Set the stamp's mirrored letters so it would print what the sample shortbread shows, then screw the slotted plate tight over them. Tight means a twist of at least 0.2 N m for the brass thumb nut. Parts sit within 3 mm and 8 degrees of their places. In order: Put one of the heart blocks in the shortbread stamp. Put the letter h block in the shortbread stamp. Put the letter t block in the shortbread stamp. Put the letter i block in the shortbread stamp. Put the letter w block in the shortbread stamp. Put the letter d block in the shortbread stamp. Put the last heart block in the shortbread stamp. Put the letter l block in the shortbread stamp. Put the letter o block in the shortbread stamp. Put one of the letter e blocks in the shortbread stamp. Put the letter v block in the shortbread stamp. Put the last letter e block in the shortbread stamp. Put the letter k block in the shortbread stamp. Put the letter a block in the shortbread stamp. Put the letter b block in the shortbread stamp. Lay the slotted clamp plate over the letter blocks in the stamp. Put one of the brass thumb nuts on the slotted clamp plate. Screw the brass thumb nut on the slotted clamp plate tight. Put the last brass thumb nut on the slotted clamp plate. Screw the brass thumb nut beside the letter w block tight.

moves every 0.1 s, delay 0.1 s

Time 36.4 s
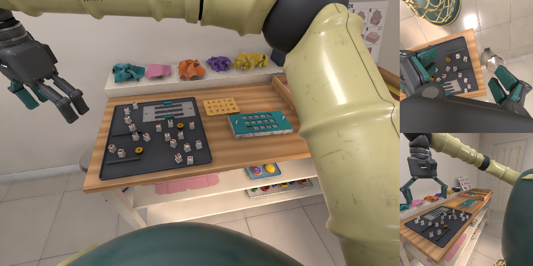C547 R416563331500600500407500538112e536516332

hold
B500500506
B500500520
R499500499 B500500538
B500500552
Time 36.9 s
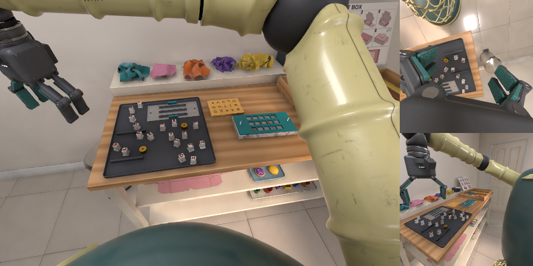C547 R416563331500600500407500538112e536516332

R498500499 B500500558
B500500557
B500500549
B500500534
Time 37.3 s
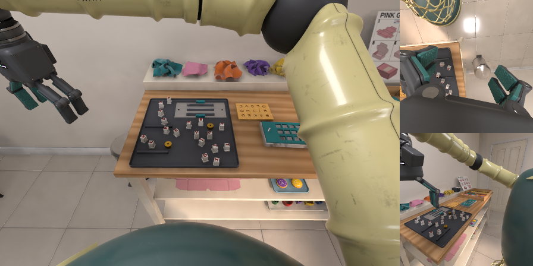C547 R415563331500600500407500538112e535516332

hold
R502500501
hold
hold
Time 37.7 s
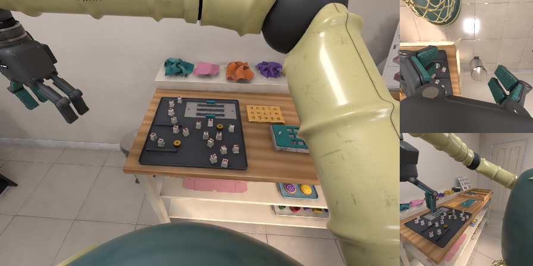C547 R416563332500600500407500538112e535516332

hold
hold
hold
R507503504e508492497
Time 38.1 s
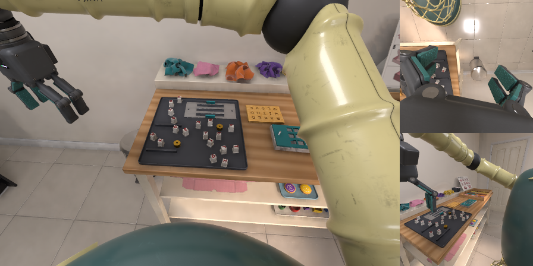C547 R416563331500600500407500538112e536516332

R516507510500501500500e518485494
R530512518500503500500e530491498
R540517525500506500500
R545520529500510500500
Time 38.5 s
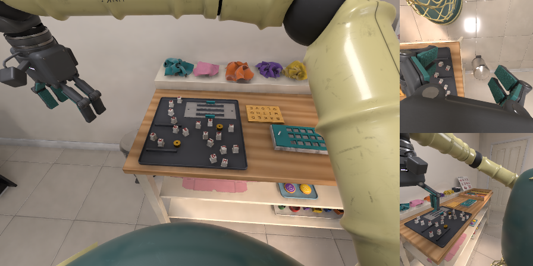C547 R427569339500600500409500542112e548513331

R547520529500513500500
R548519528500515500500
R548520528500515500500
R548521530500515500500
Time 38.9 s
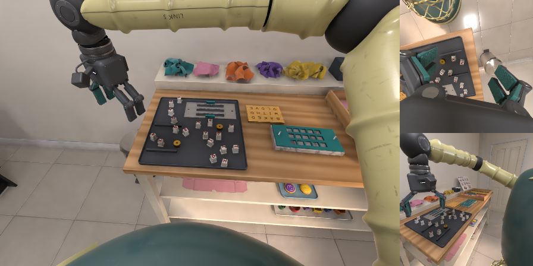C547 R448577351499600500420499560112e567517332

R548522530500516499500
R547522529500516499500
R546521529500515500500
R547520529500515500500
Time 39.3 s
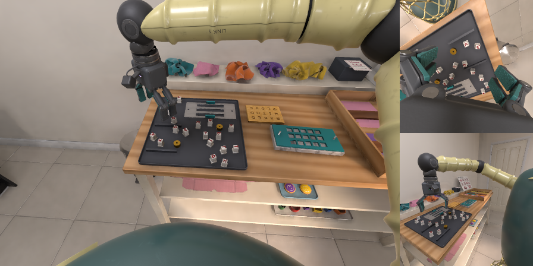C547 R469587364499600500437500577112e584522330

R548520529500515500500
R547520529500515499500
R547520529500514499500
R545520528500511500500
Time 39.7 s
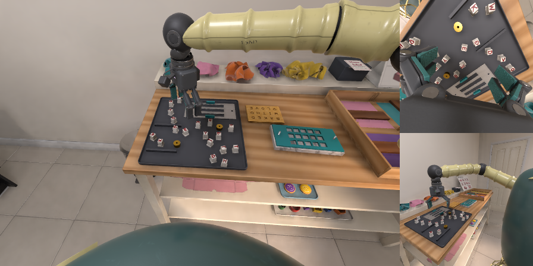C547 R490596377500600500455500590112e599527327

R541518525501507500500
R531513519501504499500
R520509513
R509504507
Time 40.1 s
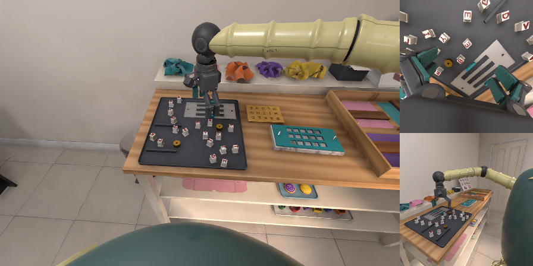C547 R504602386500600500462500593112e607531325

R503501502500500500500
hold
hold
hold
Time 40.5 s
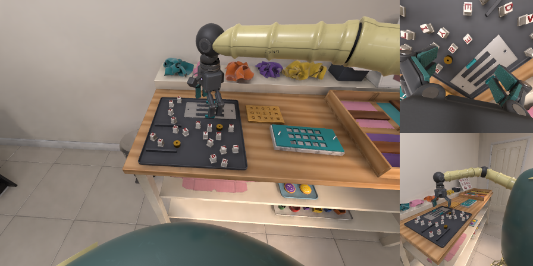C547 R505603386500600500462500593112e607531325

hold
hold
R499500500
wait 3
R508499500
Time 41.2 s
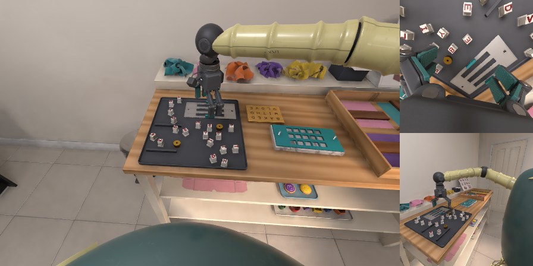C547 R504603386500600500462500593112e607531325

R520499501
R537500504500498500500
R551501506500496500500
R558501506500495500500
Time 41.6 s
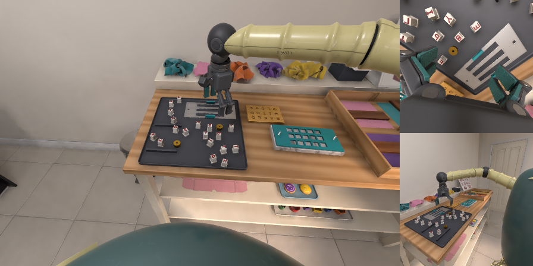C547 R519603388500600500459500591112e618532319

R559500506500495500500
R559499506500494500500
R559499506500494499500
R559500507500494499500e530510477
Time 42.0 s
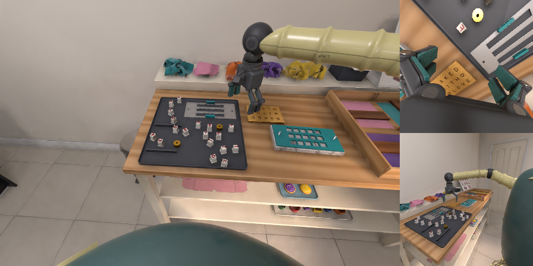C547 R545603390499600500452499587112e633535308

R558500507500494499500
R558500507500494499500
R558499507500494500500
R557499506500495500500
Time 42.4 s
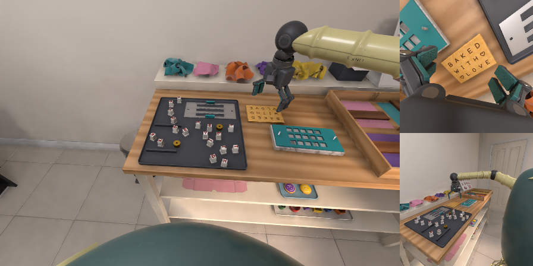C547 R571603393499600500443499582112e645539298

R553500505500497499500
R540500504500498499500
R527499504
R513499502
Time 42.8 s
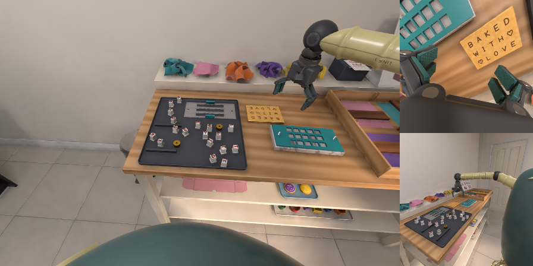C547 R589603395499600500440499580112e651541291

hold
hold
hold
R499500500
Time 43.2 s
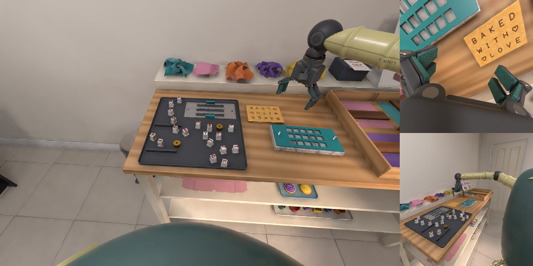C547 R590603395500600500440500580112e651541291

R498500500
R489500499
R478500497500499500500e494501508
R462499495500496500500e489500514
R448500494500493500500
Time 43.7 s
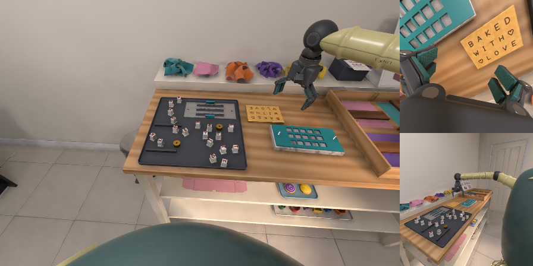C547 R584603394500600500440500580112e648541294

R440500493500489500500
R437500492500486500500
R438500492500484500500
R438501492500483500500
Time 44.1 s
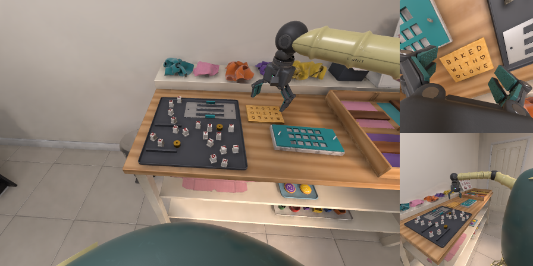C547 R554603391500600500424500565112e638538305

R438500492500483500500e471501527
R439500492500483501500
R439501492500483501500
R439501492500484500500
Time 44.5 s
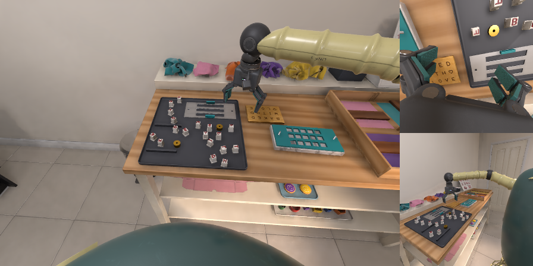C547 R531603388500600500411500546112e624538316

R438501492500484500500
R438501492500484501500
R439501492500484501500
R439501492500485500500
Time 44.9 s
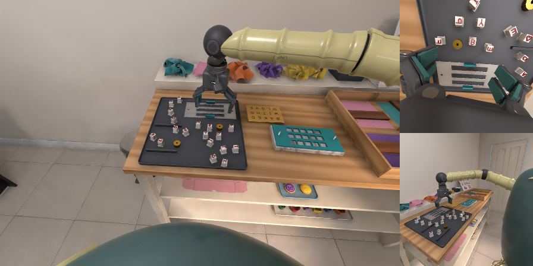C547 R504604384500600500403500523112e606538327

R440501491500488500500
R444500491500491501500
R457500493500495501500
R471500495
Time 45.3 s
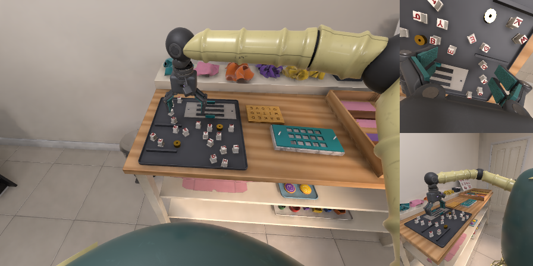C547 R479604381500600500400500507112e588537335

R486500498
hold
hold
R500500500
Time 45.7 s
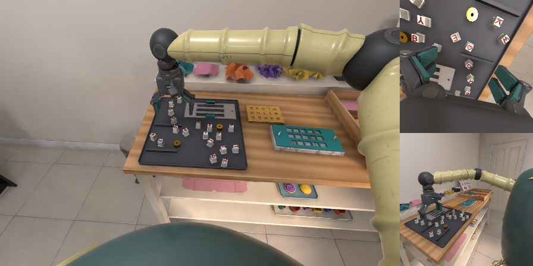C547 R474604380500600500400500506112e585537336

R500500500
R504500496500499500460
R511501488500498500460
R521501477500495500460e526502492
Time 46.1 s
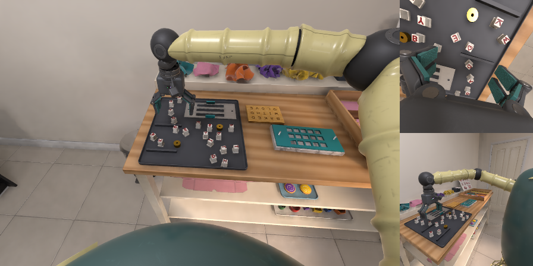C547 R475604379500600500400500505109e588537335

R532501465500490500460
R539501457500485500460
R542500453500483500464
R542502452499483500500
